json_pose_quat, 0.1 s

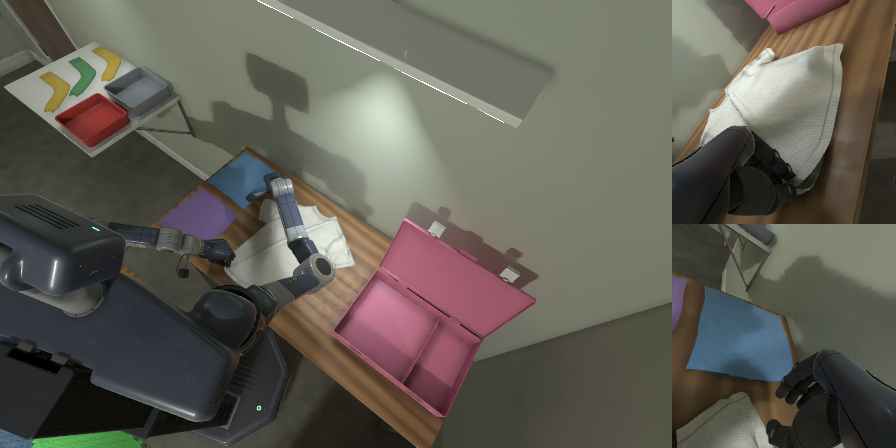R 634 -25 94, 8 6 -99, 78 62 10, 25, tips 16 28 123, 21 68 125, 4 69 125, -12 69 122, -28 71 110. L 333 41 27, 1 -3 -100, -49 87 -3, 0, tips 14 -42 125, 21 -53 126, 2 -54 127, -13 -47 122, -28 -49 110. Base. Camera -10 -418 1161, 48 10 -87, 29 -95 6
{"right": {"position": [0.634, -0.025, 0.094], "rotation": [0.023, 0.432, 0.900, 0.047], "gripper": 0.025, "thumb": [0.016, 0.028, 0.123], "index": [0.021, 0.068, 0.125], "middle": [0.004, 0.069, 0.125], "ring": [-0.012, 0.069, 0.122], "little": [-0.028, 0.071, 0.110]}, "left": {"position": [0.333, 0.041, 0.027], "rotation": [0.003, -0.251, 0.968, -0.015], "gripper": 0.000, "thumb": [0.014, -0.042, 0.125], "index": [0.021, -0.053, 0.126], "middle": [0.002, -0.054, 0.127], "ring": [-0.013, -0.047, 0.122], "little": [-0.028, -0.049, 0.110]}, "base": [0.000, 0.000, 0.000]}

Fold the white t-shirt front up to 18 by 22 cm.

{"right": {"position": [0.634, -0.014, 0.082], "rotation": [0.018, 0.419, 0.907, 0.037], "gripper": 0.016, "thumb": [0.016, 0.031, 0.123], "index": [0.021, 0.066, 0.125], "middle": [0.004, 0.067, 0.125], "ring": [-0.012, 0.068, 0.122], "little": [-0.027, 0.070, 0.110]}, "left": {"thumb": [0.020, -0.079, 0.106], "index": [0.019, -0.032, 0.116], "middle": [0.005, -0.041, 0.120], "ring": [-0.013, -0.047, 0.121]}}
